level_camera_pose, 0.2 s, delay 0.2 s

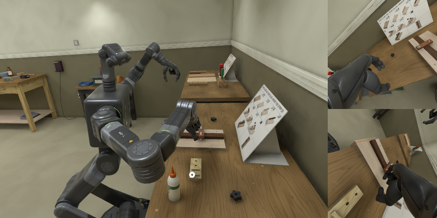R 112 490 842, 35 94 -1, -10 5 99, 14, tips 17 26 106, 17 68 108, 6 43 74, -10 40 66, -21 39 60. L 27 304 1289, 0 100 0, -100 0 4, 49, tips 15 -15 125, 23 -79 125, 6 -79 125, -10 -40 66, -21 -39 60. Base. Camera 1466, -3 37 93, 100 7 0
R528622461535594499490505599014t500500500i500500500m500500500r500500500l500500500 L507576572500600500400500504049t500500500i500500500m500500500r500500500l500500500 B500500500

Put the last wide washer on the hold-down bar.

R526623451539591511461506592014
